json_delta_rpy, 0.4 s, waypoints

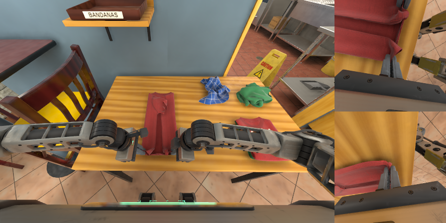R 276 -28 33, 6 34 -94, -100 1 -5, 5. L 276 108 32, 5 -34 -94, -100 0 -5, 4. Base. Head 0 52. Camera 115 0 516, 62 0 -79, 0 -100 0

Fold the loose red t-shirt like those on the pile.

{"right": {"position": {"x": 0.8, "y": 0.2, "z": 27.9}, "rotation": {"roll": 0.0, "pitch": 2.6, "yaw": 0.5}, "grip": 0.00}, "left": {"position": {"x": 0.8, "y": -0.8, "z": 28.7}, "rotation": {"roll": 0.0, "pitch": 2.7, "yaw": -0.6}, "grip": 0.05}, "base": {"forward": -0.1, "left": 0.0, "turn_left": 0.0}}
